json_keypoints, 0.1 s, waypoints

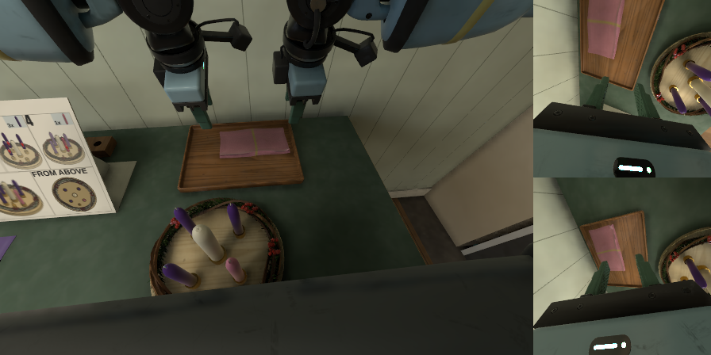R 528 -97 270, 30 0 -95, -95 1 -30, 46. L 527 77 272, 29 0 -96, -96 1 -29, 46. Base. Head -6 54. Camera 182 -9 515, 58 -6 -81, -10 -99 0
{"right": {"points": [492.0, -96.7, 384.9, 559.2, -96.9, 280.2, 495.9, -96.6, 260.5]}, "left": {"points": [492.0, 77.4, 386.2, 495.7, 77.6, 261.8, 558.8, 76.7, 281.2]}, "base": [0.0, 0.0, 0.000], "head": [-0.101, 0.948]}

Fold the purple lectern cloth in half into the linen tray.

{"right": {"points": [490.9, -95.4, 385.4, 558.5, -95.7, 280.8, 495.2, -95.3, 261.0]}, "left": {"points": [490.4, 78.7, 386.5, 494.3, 78.9, 262.1, 557.4, 78.2, 281.6]}, "base": [-3.1, 6.7, 0.000]}
